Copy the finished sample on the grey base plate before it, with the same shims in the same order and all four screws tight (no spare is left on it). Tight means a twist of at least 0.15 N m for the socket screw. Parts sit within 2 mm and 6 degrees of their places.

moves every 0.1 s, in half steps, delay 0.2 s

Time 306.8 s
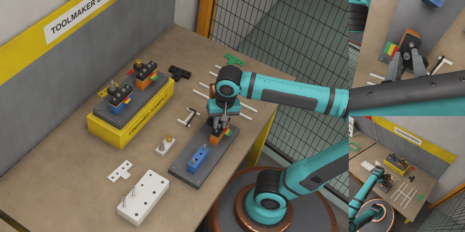C549 R558801493500600500401500488020

hold
hold
hold
hold
R500498498500524500500
R500498498500562500500
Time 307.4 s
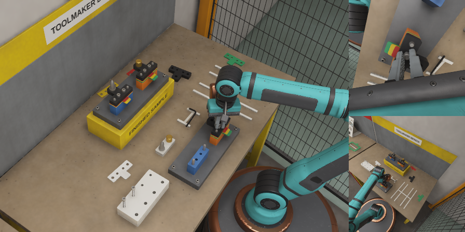C549 R558801494500600500401500489012

R500498498500594500500
R500498498500608500500
R500498498500612500500
R499498498500612500500
R502498499500612500500
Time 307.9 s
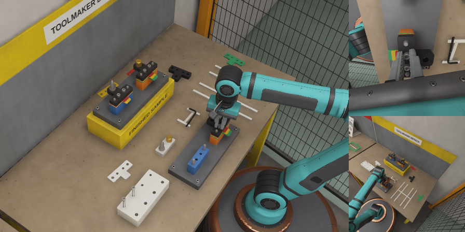C549 R558801494500600501410500544012

R502498499500612500500
R501498498500588500500
R501498498500552500500
hold
hold
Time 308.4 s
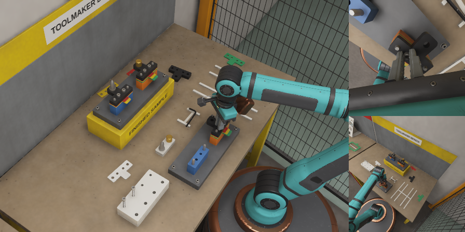C549 R558801494500600501468500595012

hold
R502498499500498500514
R502498499500498500508
hold
R500498500500476500500
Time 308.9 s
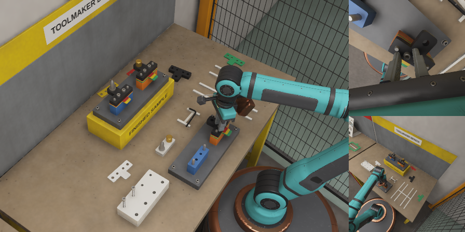C549 R558801494500600501472500596026

R500498500500438500500
R500500500500406500500
R500500500500392500500
R501500498500388500500
R501498499500386500500
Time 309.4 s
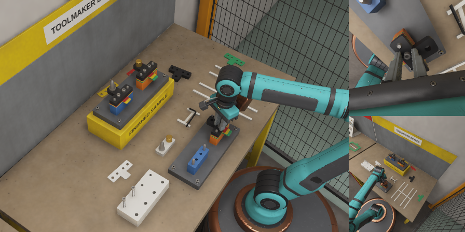C549 R558801494500600501438500578020

R502500499500386500500
R502500499500388500500
R500500500500412500500
R500498500500450500500
R500498500500480500500
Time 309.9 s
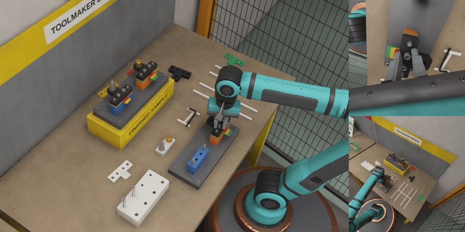C549 R558801493500600500400500503020

hold
hold
R500498498500502500480
hold
hold
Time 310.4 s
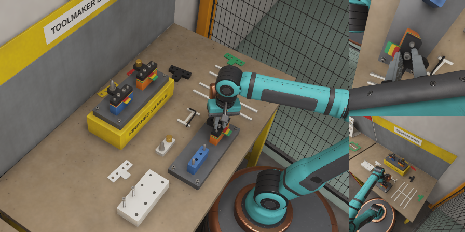C549 R558801493500600500401500488017

hold
hold
R502498500500524500500
R502498500500562500500
R502498500500594500500
R502498500500608500500
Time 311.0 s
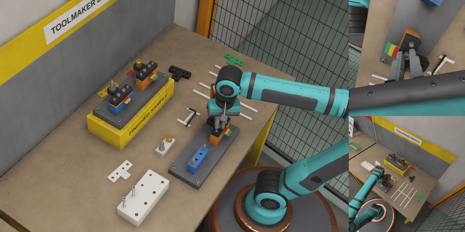C549 R558801493500600500400500497012

R502500500502612500500
R502500499502612499500
R502500499500614500500
R502500499500614500500
R500500500500590500500
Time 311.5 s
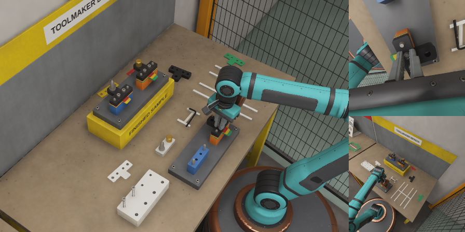C549 R558801494500600501430499571012

R501500498498552499500
hold
hold
hold
R502500499500500500515
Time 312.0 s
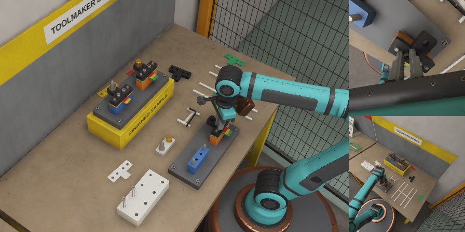C549 R557801494500600500472500596012

R502500499500500500508
hold
R500498500500476500500
R500498500500438500500
R500498500500406500500
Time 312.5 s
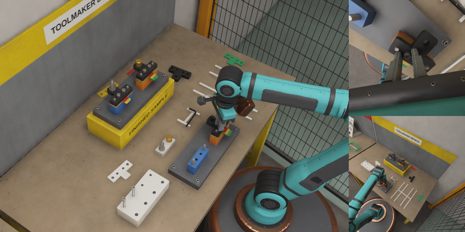C549 R558802493500600500472500596020

R500498500500390500500
R500500500500388500500
R500500500500386500500
R500500500500388500500
R500498500500388500500
